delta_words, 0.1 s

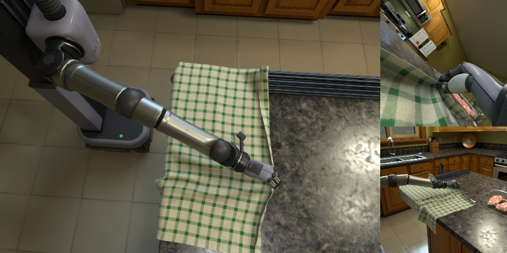R 261 816 108, 63 71 -33, 61 -71 -35, 0, tips 11 39 104, 18 40 105, 3 40 106, -10 38 102. Camera 1767, 0 95 33, 100 0 0

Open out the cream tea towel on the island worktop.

R right 6 down 5 near 3 tipnear 1 tipright 3t508538474i497477485m502486491r500500500
